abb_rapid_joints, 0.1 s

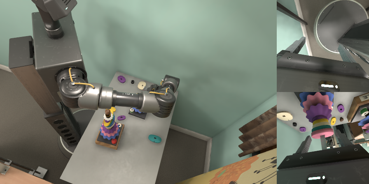R joints 83 23 -112 78 -61 40 4, 458 -143 936, -52 40 -75, -61 -79 0, 82. L joints -43 4 -15 80 -1 -17 131, 44 164 578, 30 -22 -93, -86 -48 -16, 110. Torso joints 847. Base. Camera 133 -687 1967, 25 48 -84, 94 -33 9
T_ROB_R: MoveAbsJ [82.6,23.5,-112.5,77.6,-61.5,39.7,3.5], vmax, fine, tool0;
T_ROB_R: g_MoveTo 82.0;
T_ROB_L: MoveAbsJ [-43.1,4.3,-14.8,79.8,-1.5,-17.2,130.6], vmax, fine, tool0;
T_ROB_L: g_MoveTo 110.0;
Set_torso [846.8];
Set_base [0.0,0.0,0.0];

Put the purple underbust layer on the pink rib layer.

T_ROB_R: MoveAbsJ [85.2,23.2,-113.4,75.5,-63.3,43.0,1.6], vmax, fine, tool0;
